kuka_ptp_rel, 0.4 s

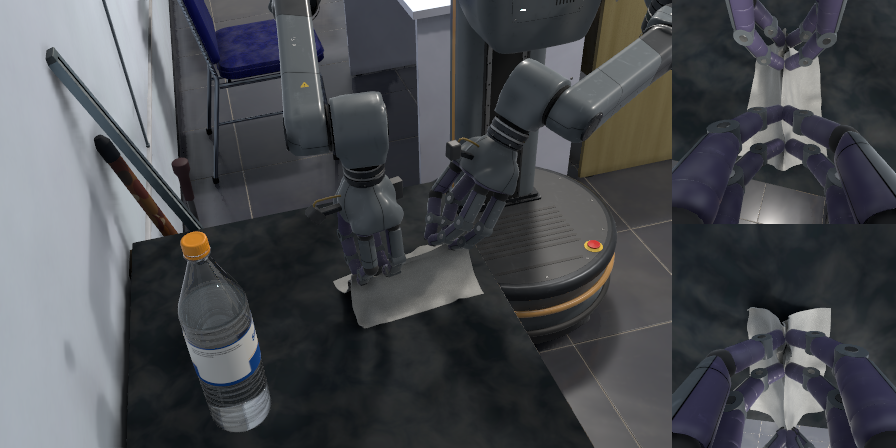R joints -51 123 28 65 -59 75 -19, 663 -532 67, 0 0 -100, -98 -19 0, 0, tips 22 -6 176, 22 11 176, -22 9 176, -22 -7 176. L joints 82 -14 -83 43 -87 58 -116, 635 -405 80, 11 -57 -81, -98 -20 0, 0, tips 22 4 177, 22 -8 178, -22 -8 176, -22 11 176. Torso joints 428. Camera 1479 -692 817, -78 11 -62, 21 97 -10

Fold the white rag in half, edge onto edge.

R: PTP_REL {A1 -1.70, A2 4.86, A3 1.54, A4 -6.64, A5 3.64, A6 3.50, A7 -1.84}
L: PTP_REL {A1 3.18, A2 -2.54, A3 2.73, A4 -7.23, A5 2.46, A6 3.54, A7 -4.58}
